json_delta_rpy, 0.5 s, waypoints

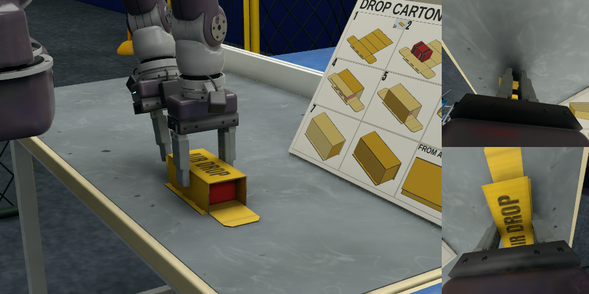R 387 -19 34, 0 0 -100, -100 3 0, 62. L 389 98 34, -1 -34 -94, 100 -4 0, 16. Base. Camera -74 -965 416, 44 84 -31, 88 -47 -3

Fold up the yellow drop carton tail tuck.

{"right": {"position": {"x": 0.1, "y": 0.3, "z": -0.1}, "rotation": {"roll": 0.0, "pitch": -0.3, "yaw": 0.0}, "grip": 0.63}, "left": {"position": {"x": 0.5, "y": -7.9, "z": 7.4}, "rotation": {"roll": -5.4, "pitch": 0.1, "yaw": 0.1}}}
